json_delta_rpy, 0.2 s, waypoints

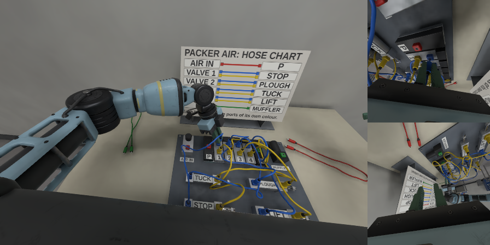R 464 -519 251, 26 70 -67, -94 34 0, 25. L 468 -112 85, -26 -45 -85, 87 -50 -1, 12. Base. Head 5 50. Camera 175 7 521, 64 6 -76, 9 -100 0

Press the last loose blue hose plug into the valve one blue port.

{"right": {"position": {"x": 0.3, "y": 0.0, "z": 0.1}}, "left": {"position": {"x": -0.1, "y": 0.2, "z": -6.6}, "rotation": {"roll": -0.1, "pitch": -0.1, "yaw": 0.0}, "grip": 0.00}, "base": {"forward": 0.0, "left": -0.1, "turn_left": 0.0}}
